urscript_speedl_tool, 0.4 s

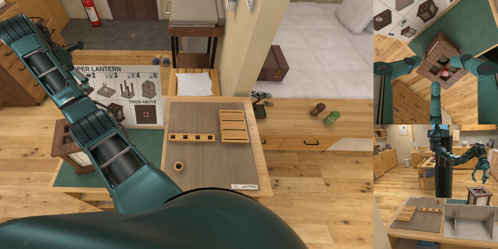R -387 447 450, -2 100 1, 38 2 -92, 56, tips 0 -36 152, 31 18 152, -31 18 152. Base. Camera 786, 0 83 56, 100 0 0

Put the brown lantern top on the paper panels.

halt
